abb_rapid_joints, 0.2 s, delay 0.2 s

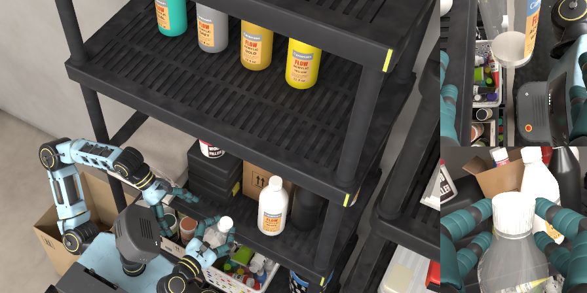R joints 71 133 34 137 -55 73 -13, 214 -209 1212, 100 -9 -5, -10 -95 -29, 31, tips 18 -23 131, 19 24 131, -19 27 131, -19 -29 131. L joints 146 37 -79 109 -28 64 -94, 218 -56 1141, 0 -71 -70, -100 3 -3, 112, tips 19 66 131, 19 -66 131, -19 -66 131, -19 66 131. Torso joints 481. Camera -454 -626 2593, 52 33 -79, 51 -86 -2
T_ROB_R: MoveAbsJ [70.8,132.9,34.4,136.9,-55.3,72.8,-13.3], vmax, fine, tool0;
T_ROB_R: g_MoveTo 30.7;
T_ROB_R: Set_thumb [18.3,-23.2,130.8];
T_ROB_R: Set_index [18.6,23.8,131.0];
T_ROB_R: Set_middle [-18.6,27.5,130.7];
T_ROB_R: Set_ring [-18.6,-29.0,130.9];
T_ROB_L: MoveAbsJ [146.2,37.0,-79.5,109.5,-28.0,64.2,-93.9], vmax, fine, tool0;
T_ROB_L: g_MoveTo 111.7;
T_ROB_L: Set_thumb [18.6,66.1,131.1];
T_ROB_L: Set_index [18.6,-66.1,131.0];
T_ROB_L: Set_middle [-18.6,-66.1,131.0];
T_ROB_L: Set_ring [-18.6,66.1,131.0];
Set_torso [480.6];

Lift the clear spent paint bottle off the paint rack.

T_ROB_R: MoveAbsJ [65.2,135.5,43.4,137.6,-49.9,79.8,20.4], vmax, fine, tool0;
T_ROB_R: g_MoveTo 16.1;
T_ROB_R: Set_thumb [18.5,-6.6,125.8];
T_ROB_R: Set_index [18.6,-0.2,122.0];
T_ROB_R: Set_middle [-18.6,3.4,122.7];
T_ROB_R: Set_ring [-18.6,-6.7,124.9];
T_ROB_L: MoveAbsJ [146.3,37.0,-79.5,109.5,-28.0,64.2,-93.8], vmax, fine, tool0;
T_ROB_L: Set_ring [-18.6,66.2,131.0];
